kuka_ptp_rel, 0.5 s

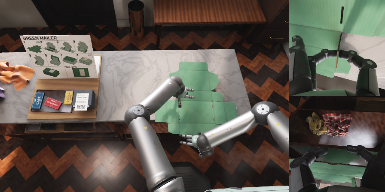R joints 73 -6 -131 98 -69 -44 107, 393 -10 814, 42 -10 -90, -4 99 -13, 39, tips 0 -29 129, 23 102 129, 0 28 131, -23 102 129. L joints 75 25 -99 72 -50 -8 40, 653 83 907, 25 -25 -94, 11 97 -23, 0, tips 0 12 129, 23 -86 142, 0 -4 130, -23 -86 142. Torso joints 866. Base. Camera 200 338 1940, 40 -2 -92, -4 -100 1

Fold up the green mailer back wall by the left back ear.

R: PTP_REL {A1 0.02, A2 0.03, A3 -0.01, A4 -0.04, A5 0.10, A6 0.05, A7 -0.12}
R: GRIP(39.9)
L: PTP_REL {A1 -2.08, A2 6.00, A3 0.17, A4 12.77, A5 2.47, A6 -8.02, A7 2.70}
